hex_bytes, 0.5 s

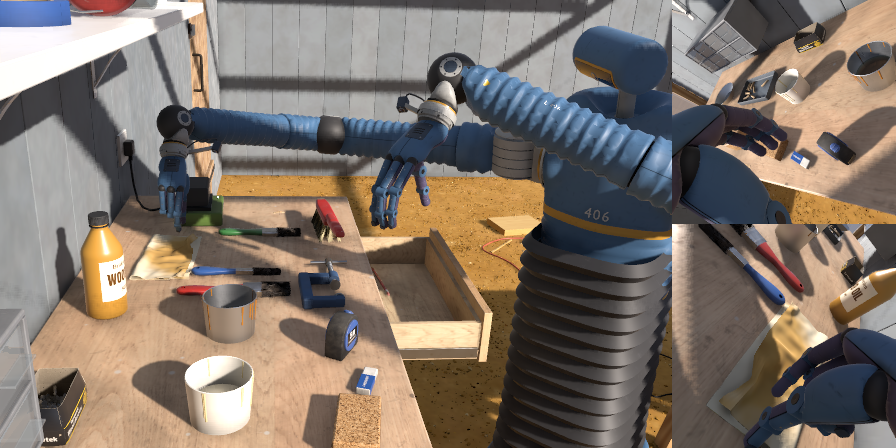R -348 537 1432, 0 100 3, 7 3 -100, 23, tips 16 14 145, 15 68 143, 6 35 80, -9 32 71. L 128 355 1042, 0 100 0, 64 0 77, 116, tips 15 27 139, 23 -111 142, 6 -111 142, -10 -112 137. Camera 742, 1 35 94, 100 -3 0

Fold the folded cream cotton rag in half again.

8287F89528067EE7DAD0D800800800800800800800800800800800800804801800800800801000800800800800800800800800800800800800
